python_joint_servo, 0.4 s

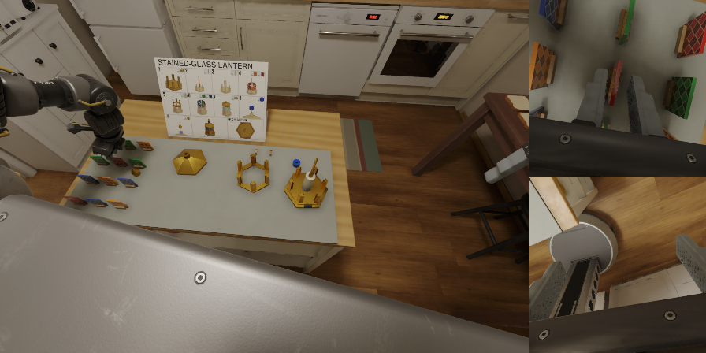R joints -26 135 30 127 -60 28 157, 403 -377 398, 0 0 -100, 0 -100 0, 110. L joints 83 62 -122 75 -65 -19 28, 427 680 84, -8 46 -88, 99 17 0, 22. Torso joints 836. Base. Head 15 59. Camera 115 17 716, 50 13 -86, 26 -97 0
right.servo_j([-0.450, 2.358, 0.521, 2.221, -1.056, 0.490, 2.737])
right.gripper.move(0.110)
left.servo_j([1.453, 1.076, -2.132, 1.312, -1.133, -0.329, 0.483])
left.gripper.move(0.022)
torso.move(0.836)
base.move(0.000, 0.000, 0.000)
head.move(0.260, 1.033)

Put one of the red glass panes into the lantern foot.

right.servo_j([-0.448, 2.357, 0.520, 2.222, -1.056, 0.490, 2.737])
left.servo_j([1.385, 1.045, -2.130, 1.259, -1.071, -0.322, 0.477])
base.move(0.000, 0.000, -0.001)
head.move(0.258, 1.033)
